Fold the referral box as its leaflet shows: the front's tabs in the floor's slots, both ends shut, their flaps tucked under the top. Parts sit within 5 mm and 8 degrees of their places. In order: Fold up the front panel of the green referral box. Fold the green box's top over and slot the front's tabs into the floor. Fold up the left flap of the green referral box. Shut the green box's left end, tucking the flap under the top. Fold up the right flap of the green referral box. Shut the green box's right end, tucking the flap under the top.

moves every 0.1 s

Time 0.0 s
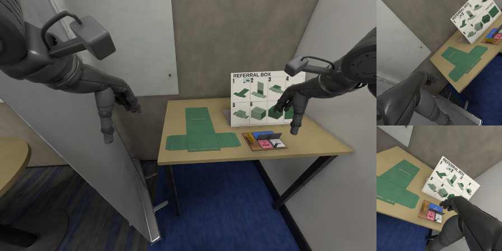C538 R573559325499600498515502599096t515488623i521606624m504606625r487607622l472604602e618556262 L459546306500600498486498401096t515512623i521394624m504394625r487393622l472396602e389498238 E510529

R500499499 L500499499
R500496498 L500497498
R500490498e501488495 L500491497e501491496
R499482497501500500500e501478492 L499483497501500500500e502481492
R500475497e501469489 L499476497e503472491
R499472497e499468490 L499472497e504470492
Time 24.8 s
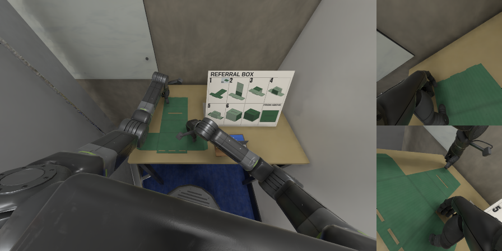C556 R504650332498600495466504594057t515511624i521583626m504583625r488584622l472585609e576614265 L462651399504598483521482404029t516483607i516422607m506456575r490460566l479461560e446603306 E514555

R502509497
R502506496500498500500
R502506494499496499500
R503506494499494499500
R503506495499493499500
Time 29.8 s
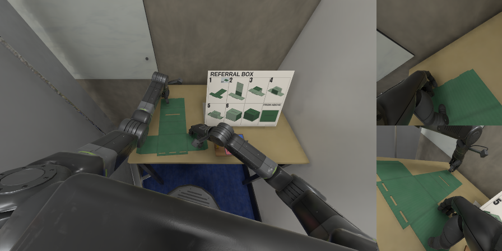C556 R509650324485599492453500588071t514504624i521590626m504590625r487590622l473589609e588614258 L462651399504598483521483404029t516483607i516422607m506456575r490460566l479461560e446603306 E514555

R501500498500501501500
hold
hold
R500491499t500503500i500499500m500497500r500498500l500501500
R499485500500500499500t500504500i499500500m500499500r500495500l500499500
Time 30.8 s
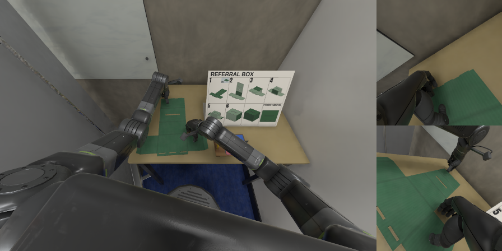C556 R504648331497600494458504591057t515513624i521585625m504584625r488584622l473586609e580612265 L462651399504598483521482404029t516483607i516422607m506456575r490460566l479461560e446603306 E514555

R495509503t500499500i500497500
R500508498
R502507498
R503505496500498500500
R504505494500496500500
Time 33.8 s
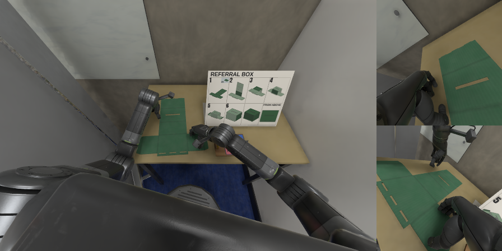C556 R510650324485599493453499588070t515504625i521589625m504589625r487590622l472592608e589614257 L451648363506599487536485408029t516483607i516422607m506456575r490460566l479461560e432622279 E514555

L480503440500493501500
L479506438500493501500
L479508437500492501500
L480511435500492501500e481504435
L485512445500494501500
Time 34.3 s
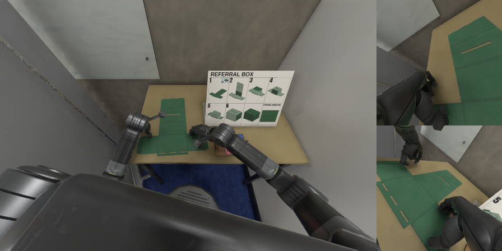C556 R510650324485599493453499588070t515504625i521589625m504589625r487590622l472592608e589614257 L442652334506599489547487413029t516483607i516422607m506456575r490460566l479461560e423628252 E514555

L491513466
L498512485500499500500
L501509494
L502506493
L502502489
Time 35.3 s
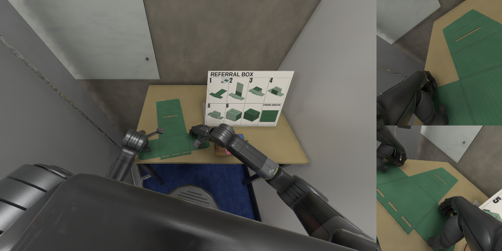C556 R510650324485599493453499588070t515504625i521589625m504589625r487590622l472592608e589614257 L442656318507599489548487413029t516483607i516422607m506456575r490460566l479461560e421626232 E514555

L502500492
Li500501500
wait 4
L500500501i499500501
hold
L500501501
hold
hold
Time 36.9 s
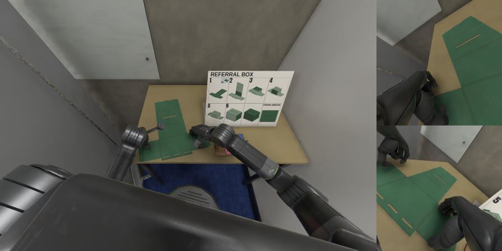C556 R510650324485599493453499588070t515504625i521589625m504589625r487590622l472592608e589614257 L444651323506599489548487413029t516483607i516422608m506456575r490460566l479461560e422627237 E514555

L525474555499501500500e522505572
L529476565e526500579
L527480567
L524485563500501500500
L520488559500502500500
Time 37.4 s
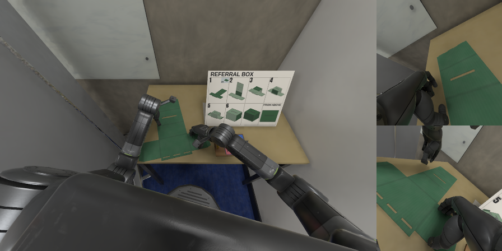C556 R510650324485599493453499588070t515504625i521589625m504589625r487590622l472592608e589614257 L455641352506599487547486413029t516483607i516423607m506456575r490460566l479461560e433626270 E514555

L517494556500504500500
R501500501500499500500 L513499555500506499500
R501500502500498500500 L510504554500508499500
R501500502 L507506554500509499500
R501500501500498500500 L505510552500509499500
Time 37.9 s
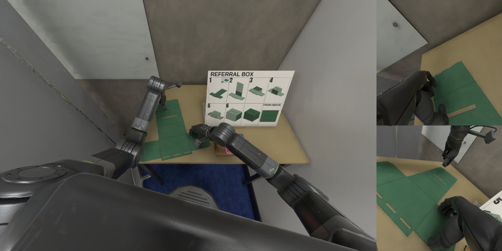C556 R510650325485599492451499587070t515504625i521589625m504589625r487590622l472592608e589613257 L460642379505599485537484408029t516483607i516423607m506456575r490460566l479461560e440616291 E514555

R501500501 L503513550500509499500
R501500501500498500500 L499517547500509499500
R501499501500498500500 L496517542500508499500
L496512526
Rm500501500 L497506511501502500500
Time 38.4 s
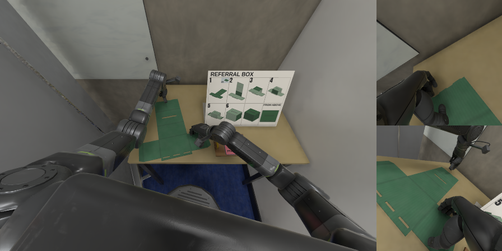C556 R510650325485599492449500586070t515504625i521589625m504589625r487590622l472592608e590613258 L459649398505598482526482405029t516483607i516423607m506456575r490460566l479461560e444604305 E514555

hold
hold
hold
hold
R501500499
R500503498
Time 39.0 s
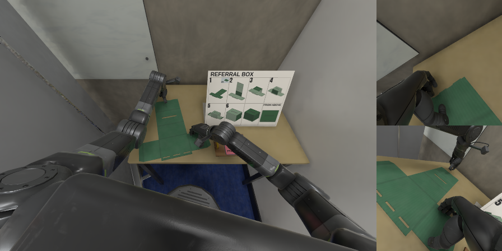C556 R510650325485599492449499586071t515504625i521589625m504590625r487590622l472592608e590613258 L459649398504598483526482405029t516483607i516423607m506456575r490460566l479461560e444604305 E514555

R501508497
R501511497
R501513497t501500500
R501514497 L501499500
Rt501501500
hold
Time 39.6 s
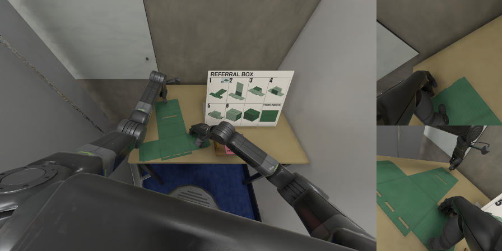C556 R510651326486599492449499586072t515502624i521589625m504589625r487590622l472592608e589613259 L459649398504598483526483405029t516483607i516423607m506456575r490460566l479461560e444604306 E514555

hold
Rt501503501
R502514496m500502501
R502515496 Le504501499
Rt501503501
R501514496m500502502
Rt501504501
hold
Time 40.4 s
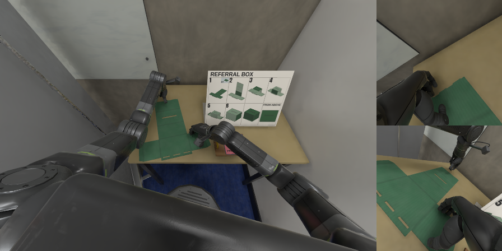C556 R510651326486599492449499586071t515503625i521589625m504589625r487590622l472592608e589613259 L459649398505598483526483405029t516483607i516423607m506456575r490460566l479461560e445604306 E514555

Rm500503502
hold
hold
Rt501505500m500504501 L500512502503500501500
L501523503505500501500
L501526502504500501500
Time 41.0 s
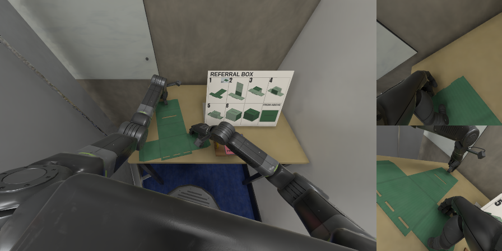C556 R510651326486599493449499586071t515503624i521589625m504589625r487590622l472592608e589613259 L459654399504599487526486404029t516483607i516423607m506456575r490460566l479461560e445605305 E514555

Rm500504501 L500517501
L501509497501500500500
Rt501505501 L502505493
L502505491
Rt501505501m500504501 L502505492i500500502
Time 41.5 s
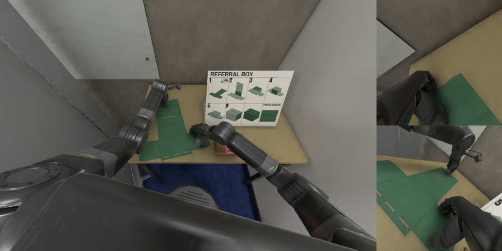C556 R510651326486599493449499586071t515504624i521589625m504590625r487590622l472592608e589613259 L459657398503599490526489404029t516483607i516422606m506456575r490460566l479461560e445608302 E514555

L501505494
L501506494
hold
Li500501502
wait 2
L500506496e495501499
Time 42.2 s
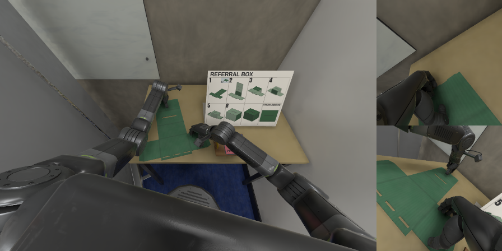C556 R510651326486599493449499586071t515504625i521589625m504590625r487590622l472592608e589613259 L460657397503599490526490404029t516483607i516422607m506456575r490460566l479461560e445609301 E514555

Rt502505500 L501506495i500502502e492501499
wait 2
L500507496
hold
Li500504501
Rm499504501
L500507496i500505501
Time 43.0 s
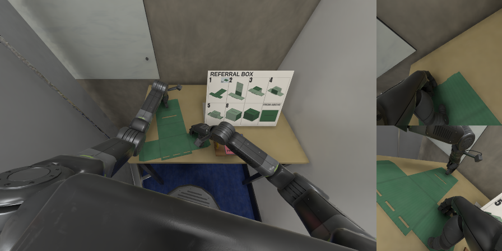C556 R510650326486599493449499586071t515504624i521589625m504590625r487590622l472592608e589613259 L460656396503599490526490404030t516483607i516421608m506456575r490460566l479461560e442609301 E514555

L500505496495500500500
L499502497491500499500
L499499499486500497500
Rt502506501 L499497500482500496500i501506500
L499496500482500496500i501506500
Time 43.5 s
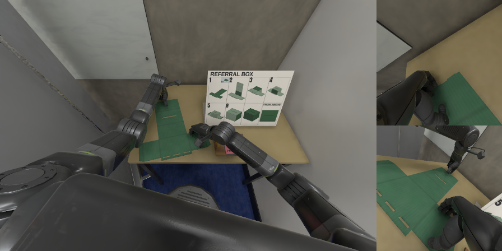C556 R510650326486599493448499586071t515503624i521589625m504590625r487590622l472592608e589613259 L460655396507596474525473407030t516483607i516421609m506456575r490460566l479461560e444603306 E514555

L499494500483500496500i501507499
L500491498486500497500
L501486497490500498500
Rm499504501 L502480494493500498500
R502513497t503507501m499505501 L504474488494500498500i501508498
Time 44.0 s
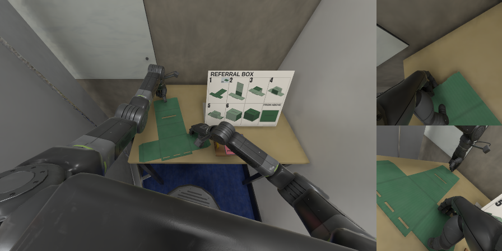C556 R510650326486599492448499586072t514503624i521589625m504589625r487590622l472592608e589613259 L460648394511590458523457413030t516483607i516420609m506456575r490460566l479461560e447591315 E514555

L506469480495500499500i501509497
R502513497500501500500t503508501 L510468471
L512473467
Rm499506501 L510483466500501500500
Rt503508501 L508491468503501501500i500502501
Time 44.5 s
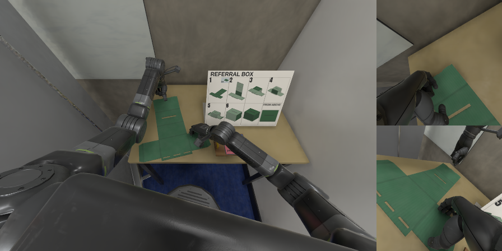C556 R510650326486599493448499586071t515504625i521589625m504590625r487590622l472592608e589613259 L463635382511590458523456413026t516483607i517429606m506456575r490460566l479461560e445600309 E514555

L506492471505500501500i499496501
L505495477504500501500i499494501
Li499495501
Rm499503501
L501500500
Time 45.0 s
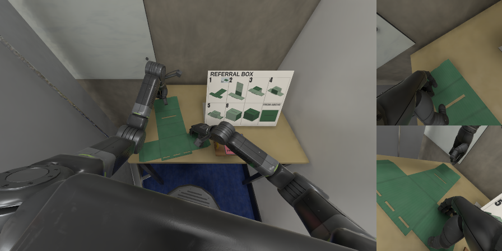C556 R510650326486599492448499586071t515504625i521589625m504591625r487590622l472592608e589613259 L465634375510592463524461411029t516483607i516423607m506456575r490460566l479461560e443608302 E514555

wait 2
Rt502503500i500499500m499502500 L500500501
Rt501506500i500497500m500499500 Le508501498
Rt501510500i500495500m500497500 Le516503497
R501513497m500497500 Le523504495
Rt500509500i500499500
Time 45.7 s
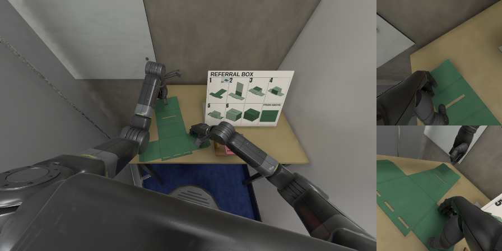C556 R510651326486599492449500586069t515504624i521585625m505590625r487590622l472592608e589613259 L465634375510592462524461411029t516483607i516423607m506456575r490460566l479461560e448609301 E514555

R501514497t500506500i500502500m499498500 Le511501498
Rt500504500
Ri500503500m500499500
Rt501503501m500499501
hold
L500499501501500500500
